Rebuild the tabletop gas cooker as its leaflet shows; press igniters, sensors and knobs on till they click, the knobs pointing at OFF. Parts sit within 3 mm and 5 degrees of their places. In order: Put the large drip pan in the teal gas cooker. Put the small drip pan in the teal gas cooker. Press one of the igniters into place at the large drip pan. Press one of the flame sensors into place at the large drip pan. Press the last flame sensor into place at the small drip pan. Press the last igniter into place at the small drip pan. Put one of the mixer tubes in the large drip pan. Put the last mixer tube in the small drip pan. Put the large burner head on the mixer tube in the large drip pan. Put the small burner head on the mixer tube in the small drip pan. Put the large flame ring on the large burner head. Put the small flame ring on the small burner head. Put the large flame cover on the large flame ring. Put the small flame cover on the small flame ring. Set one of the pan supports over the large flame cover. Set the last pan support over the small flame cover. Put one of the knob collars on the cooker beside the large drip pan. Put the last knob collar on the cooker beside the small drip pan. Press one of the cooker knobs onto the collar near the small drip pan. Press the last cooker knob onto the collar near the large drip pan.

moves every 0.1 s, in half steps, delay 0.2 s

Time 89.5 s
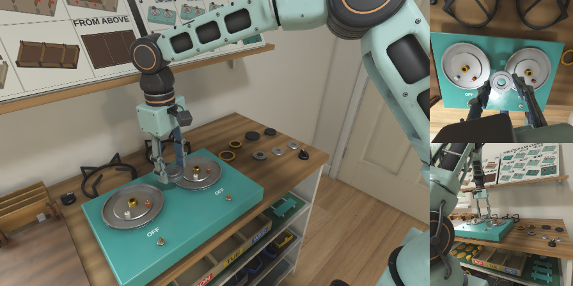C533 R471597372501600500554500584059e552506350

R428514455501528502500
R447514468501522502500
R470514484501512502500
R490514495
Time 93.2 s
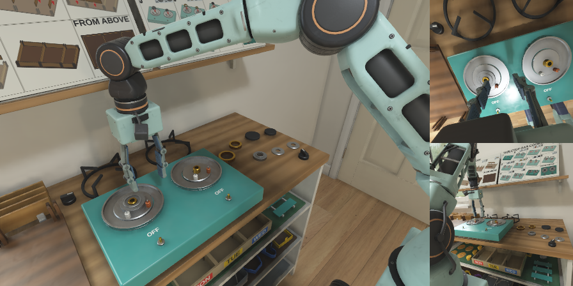C533 R462597367499600501576500565063e544510346

R588504565
R592508571
R590512571e556486519
R588514572
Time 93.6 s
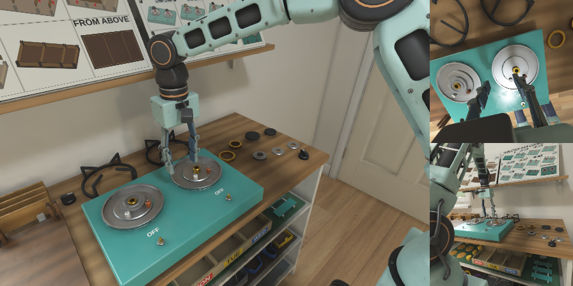C533 R481597383499600500576500565063e558503350

R586512570
R585510568
R585512568
R587516568
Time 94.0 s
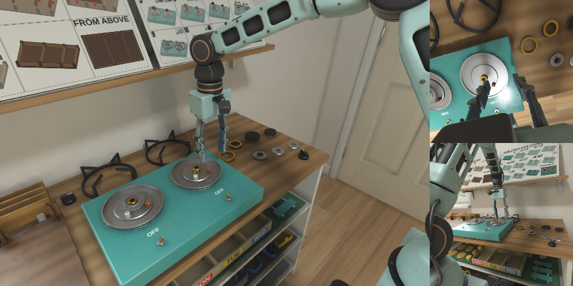C533 R501600398499600500576501565063e569500353

R587516566
R586516564
R588518563e540506523
R586526564
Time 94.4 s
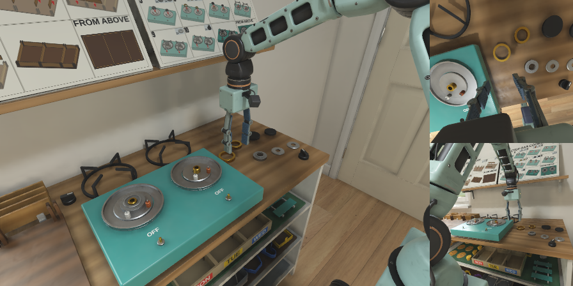C533 R522603415499600500576501565063e579500357

R569548555
R552568541
R532560524
R513538509
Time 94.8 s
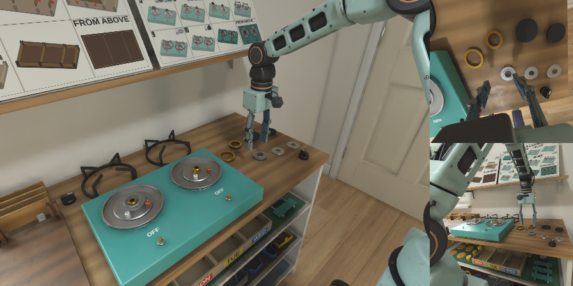C533 R538613427499600500576501565063e586504365

R502516501
hold
hold
hold
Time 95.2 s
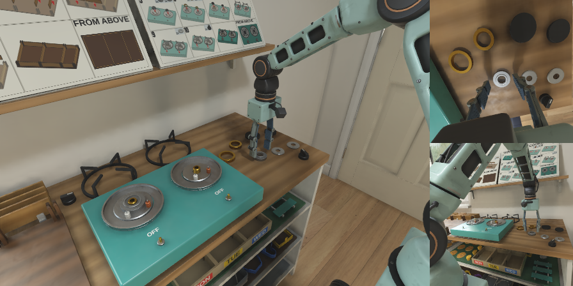C533 R539619428500600500576500565063e586506367

hold
R500510500
R500520500
R501522502
R501516502
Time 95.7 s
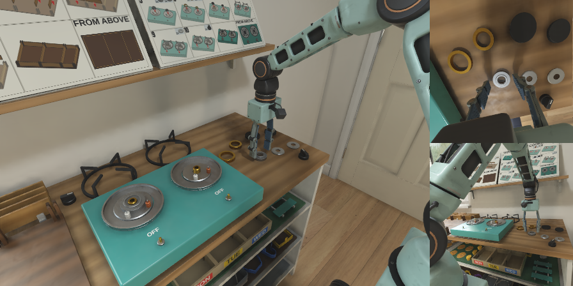C533 R539620428500600500576500565063e586506367

R500510500
R499504498500500500460
R500502500500500500460
R500502500500500500460
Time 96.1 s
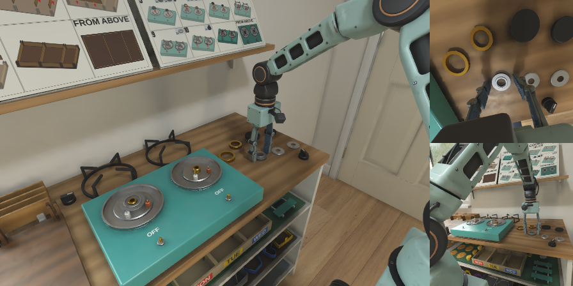C533 R539623428500600500576500565063e585507368

R500502500500500500460
R500502500500500500490
R500502500500500500490
R500502500500500500490
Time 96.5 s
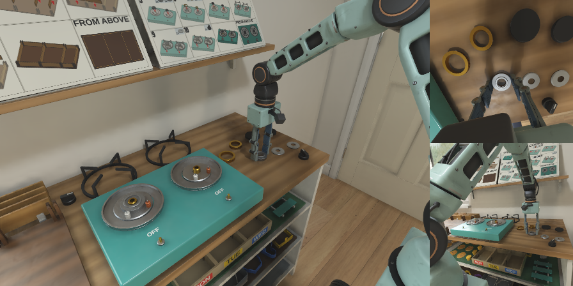C533 R539623428500600500576500565048e585507368

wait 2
R500484500
R498464499
R487446491
R477444486
R483464491
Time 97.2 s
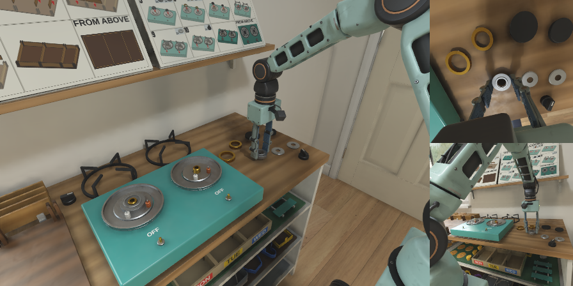C533 R539620428500600500576500565047e585506367

hold
hold
hold
R489494491
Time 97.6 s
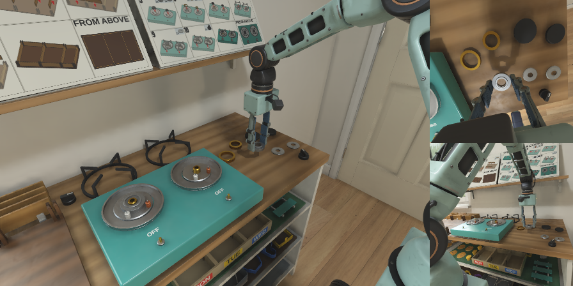C533 R536612426500600501576500565047e584503364

R475486480
R456480465
R438476454
R426474447e476492482
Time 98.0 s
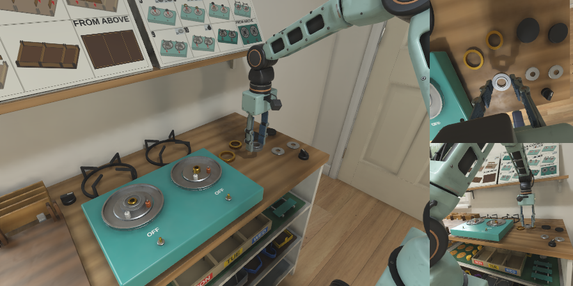C533 R533610424500600500576500565047e584502362

R426474447
R426474447
R421476444
R421480444
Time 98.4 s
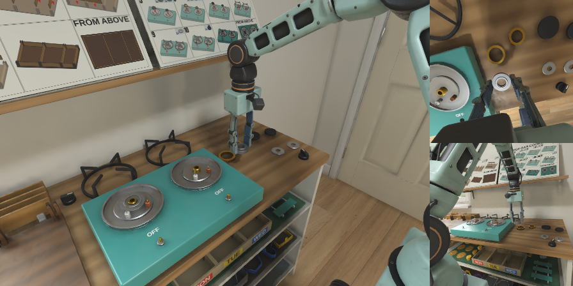C533 R519605413500600501576500565047e578501358

R421482446
R426488447
R426492447
R437502456
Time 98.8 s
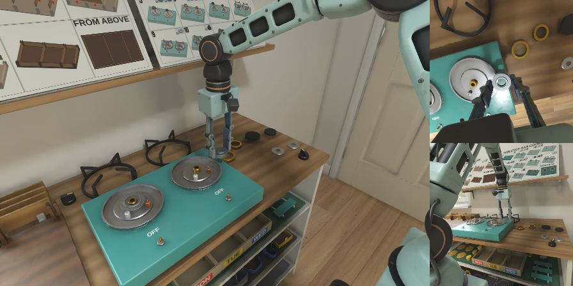C533 R502600401500600501576500565047e570501355

R454510466
R471514481
R489514493
hold
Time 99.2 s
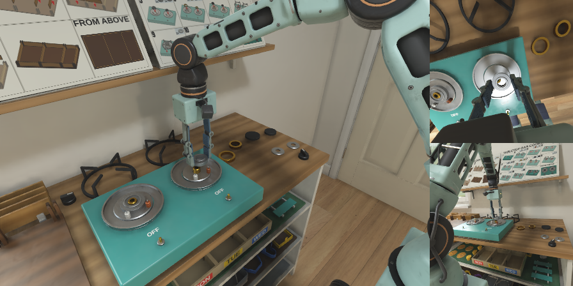C533 R487601391500600500576500565047e561503353

hold
hold
R499500498
hold
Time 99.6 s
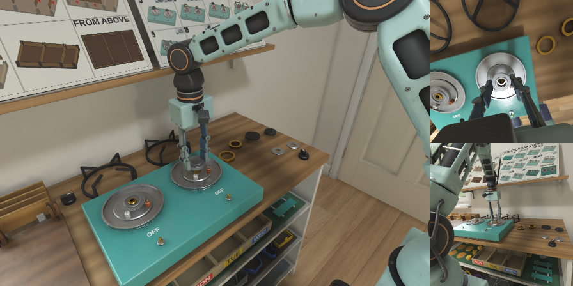C533 R487602390500600500576500565047e561504353

R500500500
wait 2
R500504500
R500510500
R501514498
